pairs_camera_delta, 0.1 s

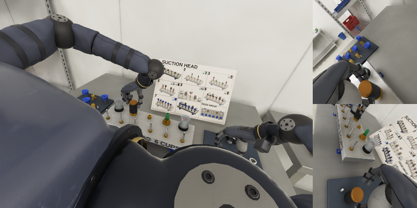R 256 172 514, -9 83 55, -52 -51 69, 48, tips 15 16 125, 24 78 126, 7 78 126, -10 41 66, -21 39 60. L -109 -5 666, -8 83 56, 87 33 -36, 42, tips 15 -18 124, 24 -75 125, 7 -75 125, -10 -41 66, -21 -39 59. Base. Camera 489, 8 -83 -55

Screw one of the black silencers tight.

R: position x=-1 y=-1 z=-1 thumb thumb_x=+0 thumb_y=+0 thumb_z=+0 middle middle_x=+0 middle_y=+0 middle_z=+0 ring ring_x=+0 ring_y=+0 ring_z=-1 little little_x=+0 little_y=+0 little_z=+0 | L: position x=-1 y=+0 z=-1 rotation rx=-0.2 ry=-1.5 rz=-1.2 grip=-9 thumb thumb_x=+0 thumb_y=-5 thumb_z=+0 index index_x=+0 index_y=+5 index_z=+0 middle middle_x=+0 middle_y=+5 middle_z=+0 ring ring_x=+0 ring_y=+0 ring_z=-1 little little_x=+0 little_y=+0 little_z=+0 | base forward=+0 left=+0 turn_left=+0.0
